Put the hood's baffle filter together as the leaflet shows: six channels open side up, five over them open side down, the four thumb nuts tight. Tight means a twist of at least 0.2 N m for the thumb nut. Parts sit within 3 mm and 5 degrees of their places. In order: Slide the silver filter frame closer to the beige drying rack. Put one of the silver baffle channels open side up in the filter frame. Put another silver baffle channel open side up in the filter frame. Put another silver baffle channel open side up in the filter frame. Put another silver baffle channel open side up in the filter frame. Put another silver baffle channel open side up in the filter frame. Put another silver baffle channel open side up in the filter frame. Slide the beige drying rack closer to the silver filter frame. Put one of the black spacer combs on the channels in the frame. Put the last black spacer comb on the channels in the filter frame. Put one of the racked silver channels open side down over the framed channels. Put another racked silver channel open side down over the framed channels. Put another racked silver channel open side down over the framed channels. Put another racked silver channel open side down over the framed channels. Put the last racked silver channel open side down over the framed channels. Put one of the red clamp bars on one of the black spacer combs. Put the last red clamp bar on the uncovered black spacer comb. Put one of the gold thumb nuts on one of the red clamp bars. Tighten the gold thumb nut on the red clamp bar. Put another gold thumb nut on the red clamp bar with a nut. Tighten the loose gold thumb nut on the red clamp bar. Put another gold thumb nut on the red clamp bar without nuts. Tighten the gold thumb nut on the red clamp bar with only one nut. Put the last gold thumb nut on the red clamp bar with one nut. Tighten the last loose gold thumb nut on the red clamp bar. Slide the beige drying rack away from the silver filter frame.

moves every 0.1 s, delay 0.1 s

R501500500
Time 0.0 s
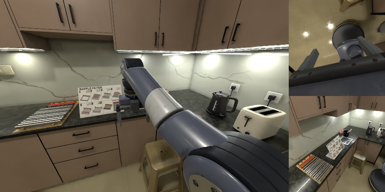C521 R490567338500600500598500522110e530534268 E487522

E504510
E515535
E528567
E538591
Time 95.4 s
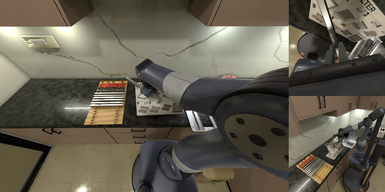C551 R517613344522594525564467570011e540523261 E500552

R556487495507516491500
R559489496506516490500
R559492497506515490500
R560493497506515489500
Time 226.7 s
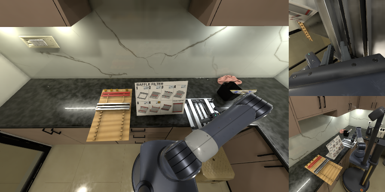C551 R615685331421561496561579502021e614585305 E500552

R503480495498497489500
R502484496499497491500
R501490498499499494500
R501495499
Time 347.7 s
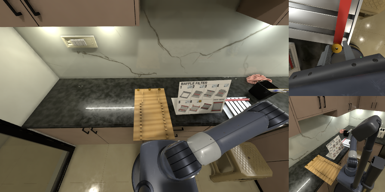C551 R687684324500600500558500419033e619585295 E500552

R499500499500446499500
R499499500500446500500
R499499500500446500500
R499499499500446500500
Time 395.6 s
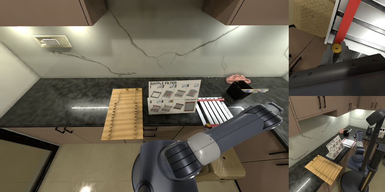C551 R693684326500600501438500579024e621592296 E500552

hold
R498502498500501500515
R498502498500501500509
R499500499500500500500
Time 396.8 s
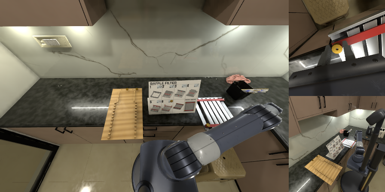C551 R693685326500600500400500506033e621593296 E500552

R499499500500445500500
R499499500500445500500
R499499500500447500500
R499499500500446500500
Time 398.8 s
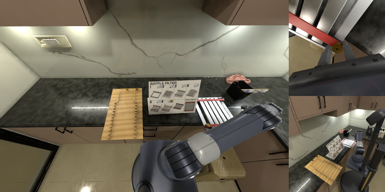C551 R693685326500600500553500585033e621593296 E500552

R499499499500446499500
R499498499500458500500
R500497500500480500500
R500497500500508500467
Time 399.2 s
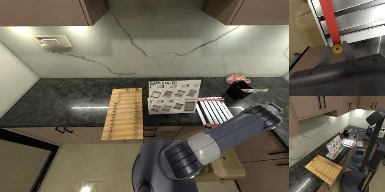C551 R693685326500600500491500600033e621592296 E500552

R500498500500534500500
R500499500500549500500
R500499499500553500500
R499499499500554500500
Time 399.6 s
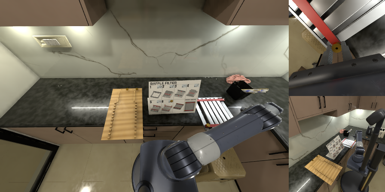C551 R693684326500600500531500595025e621593296 E500552

R499499499500555500500
R499499499500554500500
R499499499500554500500
R499499499500555500500
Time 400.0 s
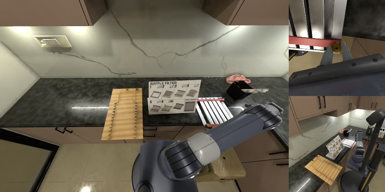C551 R693684326500600500594500533024e621593296 E500552

R499499499500555500500
R499499499500554500500
R499498499500553500500
R499498499500554500500
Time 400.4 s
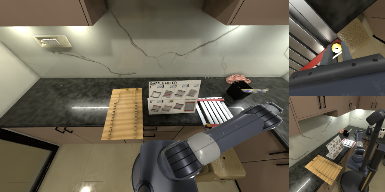C551 R693684326500600500588500453024e621592296 E500552

R500498499500554500500
R500499499500555500500
R500499499500554500500
R500499499500554500500
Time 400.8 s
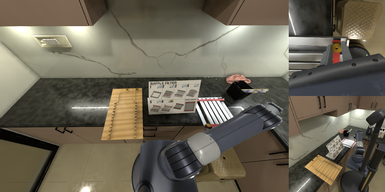C551 R693684326500600500525500403024e621592296 E500552

R500498499500554500500
R500498499500554500500
R500498498500555500500
R500498498500554500500
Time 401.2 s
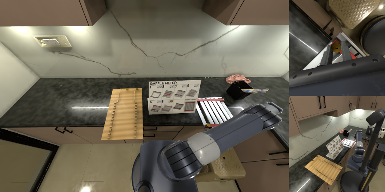C551 R693684326500600500455500411024e621593296 E500552

R500498498500553500500
R500498499500554500500
R500498498500554500500
R500498498500555500500
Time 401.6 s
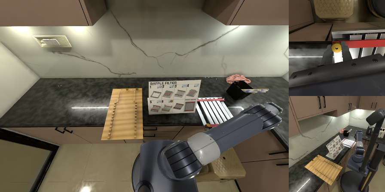C551 R693684326500600500402500482024e621593296 E500552

R500498498500554500500
R500498498500555500500
R499498498500555500500
R499498498500542500500
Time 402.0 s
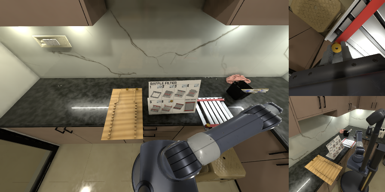C551 R693684326500600500420500560024e621593296 E500552

R499498499500520500500
hold
hold
R499498499500500500515
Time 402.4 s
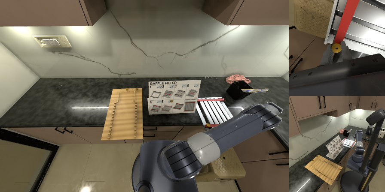C551 R693684326500600500440500580024e621593296 E500552

R499498499500500500509
hold
hold
R499499500500496500500
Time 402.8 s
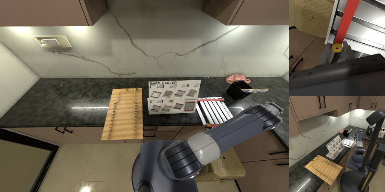C551 R693684326500600500440500580033e621593296 E500552

R499499499500477500500
R499499499500457500500
R499499500500448500500
R499499500500446499500
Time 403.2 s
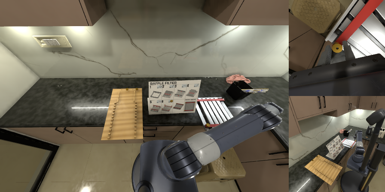C551 R693684326500600500411500546033e621593296 E500552

R499500500500446499500
R499499500500446500500
R499499499500446501500
R499499499500446500500
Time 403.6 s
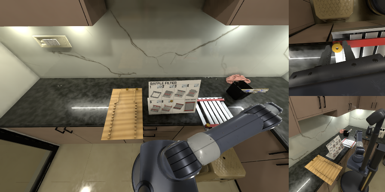C551 R693684326500600500406500466033e621593296 E500552

R499499500500446500500
R499499500500445500500
R499499500500446500500
R499499500500446500500
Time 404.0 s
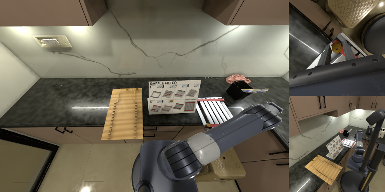C551 R693684326500600500461500408033e621593296 E500552

R499499500500446500500
R499499499500446500500
R499498499500446500500
R499498500500446500500
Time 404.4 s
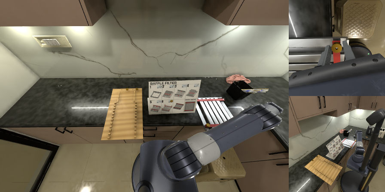C551 R693684326500600500531500405033e621593296 E500552

R499499500500446500500
R499500500500446500500
R499499500500445499500
R499499500500445499500
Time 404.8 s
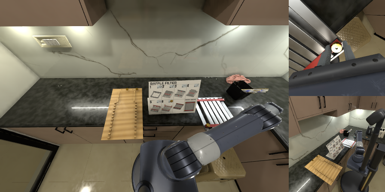C551 R693684326500600500595500468033e621593296 E500552

R499499499500447500500
R499499499500447500500
R499499499500446500500
R499499500500445500500
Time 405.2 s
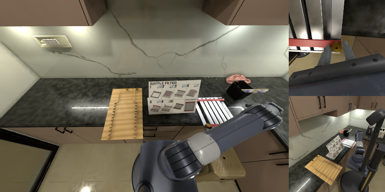C551 R693684326500600500588500547033e621592296 E500552

R499499500500446500500
R499499500500446500500
R499499500500447500500
R499499500500450499500
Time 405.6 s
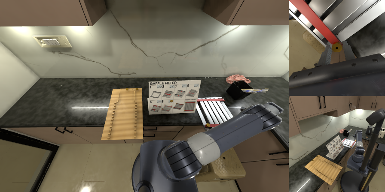C551 R693684326500600500525500597033e621593296 E500552

R499499500500468499500
R499499500500493500467
R499499499500522500500
R500499499500543500500
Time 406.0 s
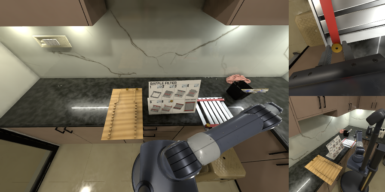C551 R693684326500600500494500600027e621593296 E500552

R499499500500553500500
R499499500500554500500
R500499500500554500500
R500499500500554500500
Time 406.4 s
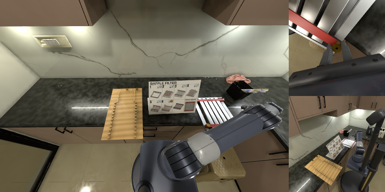C551 R693684326500600500566500575026e621593296 E500552

R500499499500555500500
R500499499500555500500
R500499499500554500500
R500498500500554500500
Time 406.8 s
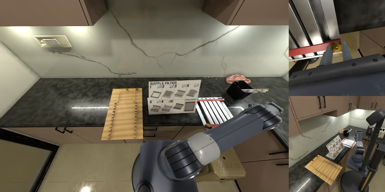C551 R693684326500600500599500513026e621593296 E500552

R500498500500554500500
R500498500500555500500
R500498499500555500500
R500498499500554500500
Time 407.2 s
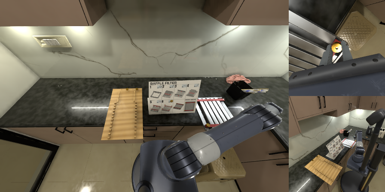C551 R693684326500600500570500429026e621593296 E500552

R500498499500555500500
R500498500500554499500
R500498500500554499500
R500498500500554500500
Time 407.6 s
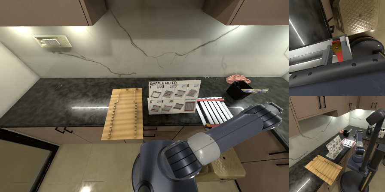C551 R693684326500600500494500400026e621593296 E500552

R500498499500554500500
R499498499500554500500
R499498499500554499500
R499498499500555499500
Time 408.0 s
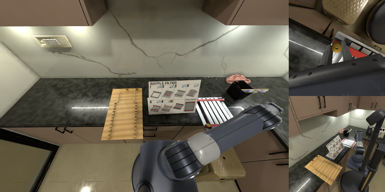C551 R692684326500600500424500435026e621593296 E500552

R499498499500555500500
R499498498500554500500
R499498498500554500500
R499498498500554500500
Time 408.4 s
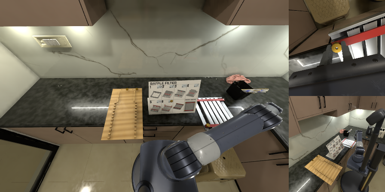C551 R693684326500600500400500502026e621592296 E500552

R499498499500554500500
R499498499500551500500
R499497499500531500500
R499497499500511500500
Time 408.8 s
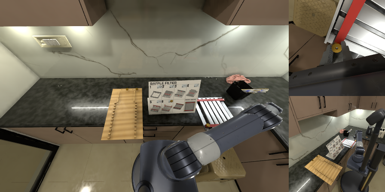C551 R693685326500600500436500577026e621592296 E500552

hold
hold
R499497499500500500514
R499497499500500500508
R499498499
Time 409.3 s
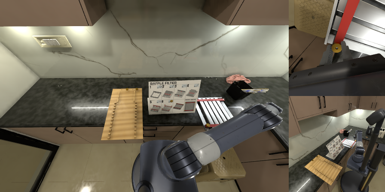C551 R693684326500600500439500580028e620592296 E500552

hold
R499500500500488500500
R499499500500466500500
R499499500500451500500
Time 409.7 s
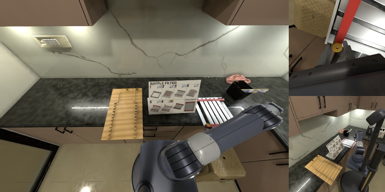C551 R693684326500600500434500575034e621592296 E500552

R499500499500446500500
R499499499500446500500
R499499500500445500500
R499499500500446500500
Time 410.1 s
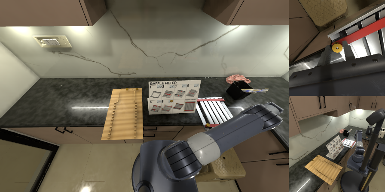C551 R693684326500600500400500507034e621592296 E500552

R499499500500446500500
R499499500500446500500
R499499500500446500500
R499499500500445500500
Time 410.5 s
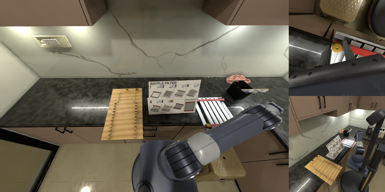C551 R693684326500600500427500432034e621593296 E500552

R500499500500446500500
R500499500500446500500
R499499499500446500500
R499499499500446500500
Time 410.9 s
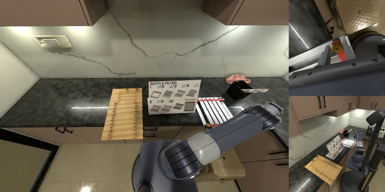C551 R693684326500600500500500400034e621593296 E500552

R499499500500446500500
R499499500500445500500
R499499500500446500500
R499499500500445500500
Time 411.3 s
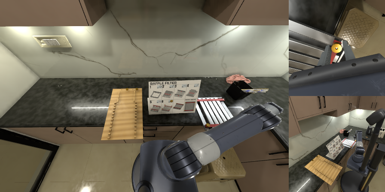C551 R693684326500600500573500432034e621593296 E500552

R498499499500446500500
R498499499500446500500
R499499499501446499500
R500499500501446499500
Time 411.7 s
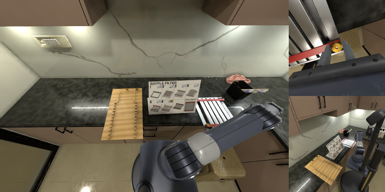C551 R693684326500600500600500508034e621593296 E500552

R499498500500446500500
R499499500499446500500
R499499500500446500500
R499499500500445500500
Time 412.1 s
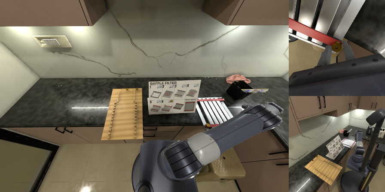C551 R693684326500600500562500578034e621593296 E500552

R499499499500446499500
R499499500500459499500
R499499500500480500500
R499500500500507500467
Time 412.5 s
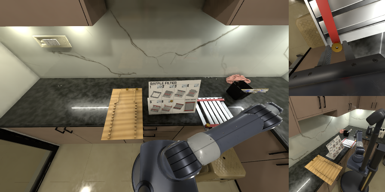C551 R693684326500600500492500600034e621592296 E500552

R499499499500534500500
R499498499500549500500
R499498499500555500500
R499498499500555500500
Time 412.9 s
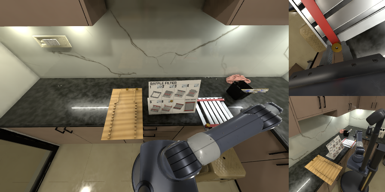C551 R693684326500600500520500598026e621593296 E500552

R499498500500555500500
R499498500500555500500
R499498500500554500500
R499498500500553500500
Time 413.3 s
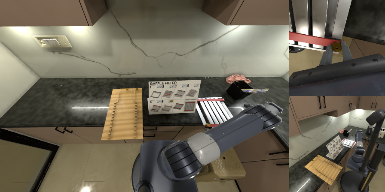C551 R693684326500600500591500542026e621593296 E500552

R499498500500555500500
R499498500500555500500
R499498500500554500500
R500499500500554500500
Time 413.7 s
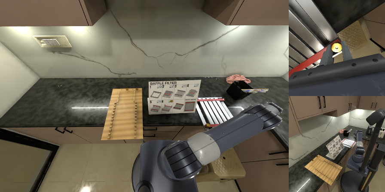C551 R693684326500600500593500462026e621593296 E500552

R500499500500554500500
R500499500500555499500
R500499500500554499500
R500498500500555499500
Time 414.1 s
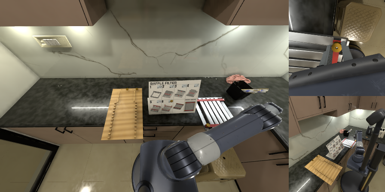C551 R693684326500600500536500407026e621593296 E500552

R500498499500554500500
R500498499500554500500
R500498499500554499500
R500498499500554499500
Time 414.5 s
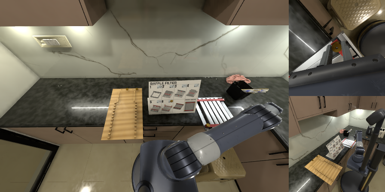C551 R692684326499600500456500410026e621593296 E500552

R500498499500554500500
R500498498500554500500
R500498498500554500500
R500497498500555500500
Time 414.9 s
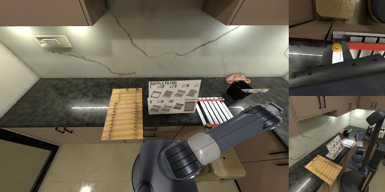C551 R693684326500600500408500462026e621593296 E500552

R499497498500554500500
R499497499500554500500
R499498499500554500500
R499498499500541500500
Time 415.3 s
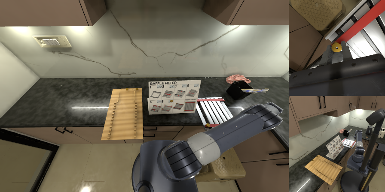C551 R693685326500600501414500552026e621592296 E500552

R499498499500520500500
hold
hold
R499498499500500500514
